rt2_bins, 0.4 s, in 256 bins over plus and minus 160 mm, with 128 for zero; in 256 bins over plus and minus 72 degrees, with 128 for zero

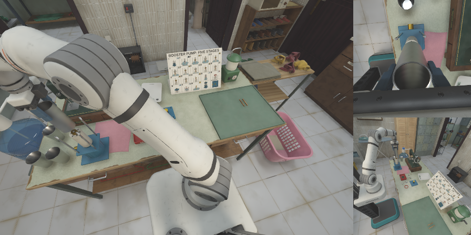R 453 495 384, 0 0 -100, 100 -4 0, 60. Base. Camera -6 129 801, 56 -17 -81, -30 -96 0

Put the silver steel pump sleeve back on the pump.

0 127 129 106 128 128 128 139 128 128 128
